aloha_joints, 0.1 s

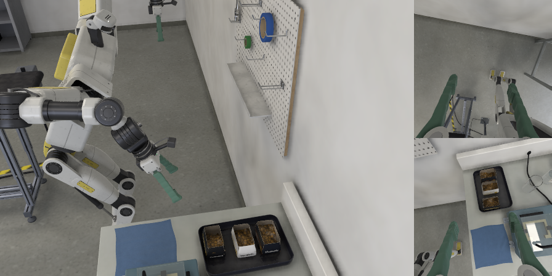R joints 73 128 -45 117 -52 22 104, 374 -676 297, 47 0 -88, 0 -100 0, 124. L joints 22 139 35 123 -74 52 149, 394 371 405, 0 0 -100, 0 -100 0, 124. Torso joints 445. Camera 369 -1596 1152, 10 80 -59, 99 -15 -3
[0.387, 2.431, 0.616, 2.141, -1.296, 0.911, 2.609, 1.00, 1.267, 2.233, -0.784, 2.036, -0.914, 0.389, 1.815, 1.00, 0.445]

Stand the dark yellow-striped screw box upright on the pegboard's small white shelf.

[0.386, 2.435, 0.617, 2.139, -1.297, 0.912, 2.608, 1.00, 1.415, 2.224, -1.050, 2.026, -0.768, 0.309, 1.705, 1.00, 0.444]
